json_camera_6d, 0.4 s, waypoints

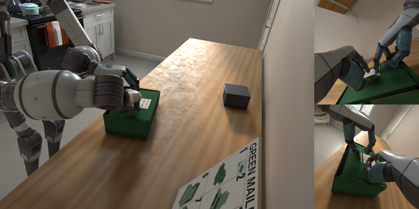R -102 52 846, -2 73 69, 46 -60 65, 0, tips 44 95 117, 40 137 149, 7 50 80. L -113 -39 922, 49 77 41, -87 42 24, 19, tips 21 -38 153, 30 -77 155, 6 -77 154. Base. Camera 1416, 7 -85 -52
{"right": {"position": [-0.102, 0.052, 0.846], "rotation": [-0.888, -0.327, 0.323, 0.459, -0.603, 0.652], "gripper": 0.000, "thumb": [0.044, 0.095, 0.117], "index": [0.040, 0.137, 0.149], "middle": [0.007, 0.050, 0.080]}, "left": {"position": [-0.113, -0.039, 0.922], "rotation": [-0.017, 0.472, -0.881, -0.874, 0.421, 0.242], "gripper": 0.019, "thumb": [0.021, -0.038, 0.153], "index": [0.030, -0.077, 0.155], "middle": [0.006, -0.077, 0.154]}, "base": [0.000, 0.000, 0.000]}

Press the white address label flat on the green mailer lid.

{"right": {"position": [-0.103, 0.055, 0.848], "rotation": [-0.888, -0.327, 0.322, 0.458, -0.592, 0.663], "gripper": 0.000, "thumb": [0.044, 0.095, 0.117], "index": [0.040, 0.135, 0.150], "middle": [0.008, 0.049, 0.080]}, "left": {"position": [-0.119, -0.040, 0.923], "rotation": [-0.017, 0.472, -0.882, -0.874, 0.421, 0.242], "gripper": 0.019, "thumb": [0.022, -0.038, 0.153], "index": [0.030, -0.077, 0.155], "middle": [0.006, -0.077, 0.154]}, "base": [0.000, 0.000, 0.000]}
